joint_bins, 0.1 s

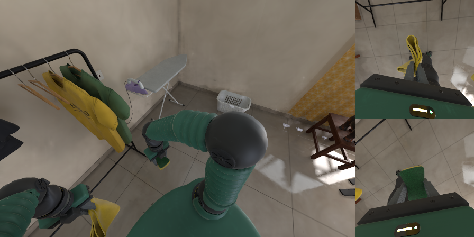R joints 25 1 32 134 -1 46 9, 344 -161 212, -1 0 -100, -1 -100 0, 52. L joints 20 -7 26 127 4 60 4, 344 158 282, 0 0 -100, -1 -100 0, 8. Torso joints 717. Base. Head -43 49. Camera 88 -51 841, 48 -45 -75, -68 -73 0

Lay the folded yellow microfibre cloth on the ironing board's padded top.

128 128 128 128 128 128 128 117 128 128 128 128 128 128 128 10 128 138 103 130 128 128
